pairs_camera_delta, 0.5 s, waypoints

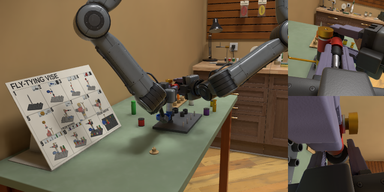R 147 -44 1221, -46 -9 88, -15 -97 -18, 42. L 115 -27 1154, 43 -23 87, 90 8 -42, 19. Base. Camera 424, -3 -97 -24

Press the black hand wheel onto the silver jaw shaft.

R: position x=-2 y=+1 z=-4 grip=-10 | L: position x=+0 y=-1 z=+1 rotation rx=+0.1 ry=-0.1 rz=-0.1 grip=-19 | base forward=+0 left=+0 turn_left=+0.0
